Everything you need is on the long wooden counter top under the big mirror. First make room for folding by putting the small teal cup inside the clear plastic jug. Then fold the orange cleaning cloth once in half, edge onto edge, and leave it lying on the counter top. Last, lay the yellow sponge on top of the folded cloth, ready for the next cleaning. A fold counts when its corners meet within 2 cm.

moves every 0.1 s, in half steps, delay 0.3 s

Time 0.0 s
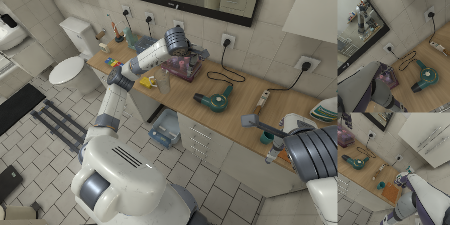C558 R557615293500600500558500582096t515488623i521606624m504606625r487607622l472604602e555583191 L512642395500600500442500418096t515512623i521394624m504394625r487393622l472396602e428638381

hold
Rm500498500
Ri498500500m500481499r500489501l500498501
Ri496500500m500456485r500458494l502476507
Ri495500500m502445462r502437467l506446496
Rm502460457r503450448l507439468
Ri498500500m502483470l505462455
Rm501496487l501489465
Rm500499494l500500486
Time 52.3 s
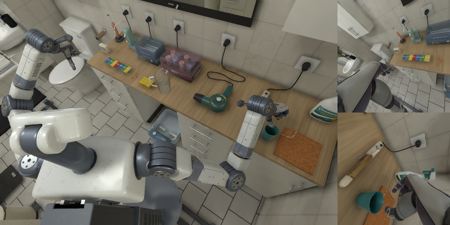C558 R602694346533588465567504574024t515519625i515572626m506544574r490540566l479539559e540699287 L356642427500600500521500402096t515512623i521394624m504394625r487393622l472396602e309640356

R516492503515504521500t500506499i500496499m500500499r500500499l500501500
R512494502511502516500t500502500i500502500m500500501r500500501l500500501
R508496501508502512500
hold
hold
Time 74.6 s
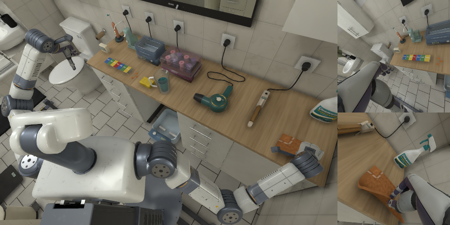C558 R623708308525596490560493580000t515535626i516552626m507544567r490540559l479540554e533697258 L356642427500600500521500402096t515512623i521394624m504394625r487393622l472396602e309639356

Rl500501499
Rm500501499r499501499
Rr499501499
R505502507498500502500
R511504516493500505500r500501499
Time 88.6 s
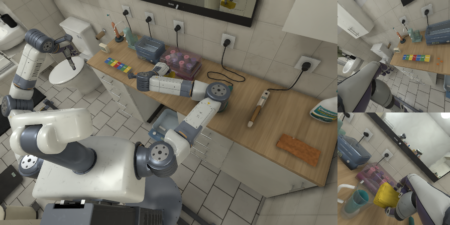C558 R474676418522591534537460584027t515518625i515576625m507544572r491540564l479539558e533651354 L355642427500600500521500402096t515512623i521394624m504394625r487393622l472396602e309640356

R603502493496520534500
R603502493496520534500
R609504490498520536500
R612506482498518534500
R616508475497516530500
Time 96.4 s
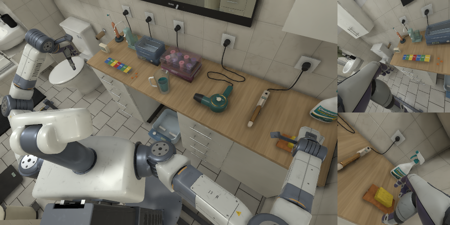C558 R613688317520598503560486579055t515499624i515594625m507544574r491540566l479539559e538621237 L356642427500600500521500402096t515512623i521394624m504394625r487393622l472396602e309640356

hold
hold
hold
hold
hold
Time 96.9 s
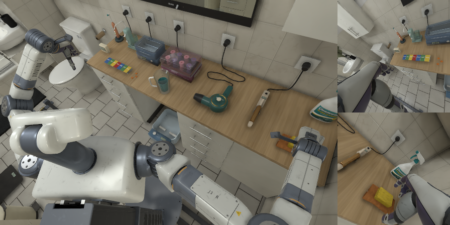C558 R613688317520598503560486579055t515499624i515594625m507544574r491540566l479539559e538621237 L356642427500600500521500402096t515512623i521394624m504394625r487393622l472396602e309640356

done
